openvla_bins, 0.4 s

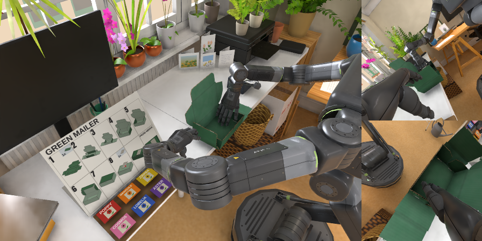R 278 -57 1249, 31 36 88, -53 84 -15, 29, tips 56 104 74, 27 143 97, 4 153 101, -18 145 97, -40 123 85. L 40 109 984, 30 38 87, -54 82 -17, 86, tips 15 1 126, 21 -99 126, 4 -102 126, -12 -101 122, -28 -100 104. Base. Camera 1609, -2 -72 -69

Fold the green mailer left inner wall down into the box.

128 128 128 128 128 128 70 128 128 128 128 128 128 127 129 128 128 128 128 128 128 128 133 126 134 130 129 126 214 128 128 128 128 131 127 128 131 128 128 131 128 128 132 130 128 128 128
